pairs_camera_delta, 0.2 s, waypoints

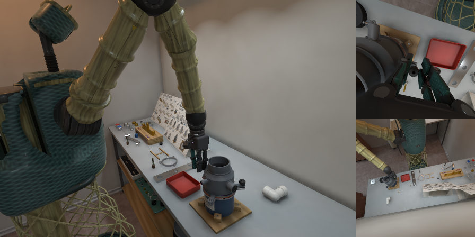R 95 207 902, 9 96 28, -49 -20 85, 24. Base. Camera 667, -7 -95 -32

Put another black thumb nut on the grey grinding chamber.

position x=+1 y=+1 z=-1 grip=-13 | base forward=+0 left=+0 turn_left=+0.0
